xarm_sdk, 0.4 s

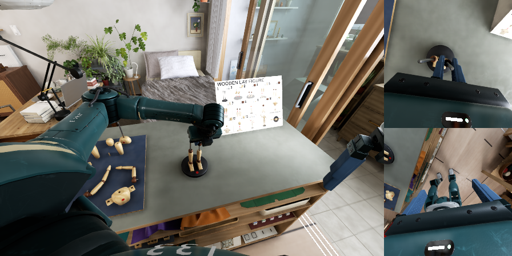R 326 -133 363, 0 0 -100, 0 -100 0, 110. L 495 246 150, 30 34 -89, 72 -69 -2, 18. Base. Head 31 38. Camera 103 45 571, 67 41 -62, 52 -86 0
right.set_servo_cartesian([326.1, -132.9, 363.2, -179.9, 0.0, 0.0])
right.set_gripper_position(850)
left.set_servo_cartesian([495.4, 246.5, 150.1, -178.8, -27.2, 45.7])
left.set_gripper_position(136)
base.move(0.0, 0.0, 0.0)
head.move(31.2, 38.4)

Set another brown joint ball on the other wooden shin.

right.set_servo_cartesian([326.4, -133.0, 363.0, -179.9, 0.0, 0.0])
left.set_servo_cartesian([495.5, 246.7, 119.3, -179.1, -27.2, 45.7])
left.set_gripper_position(98)
base.move(0.1, 0.0, 0.0)
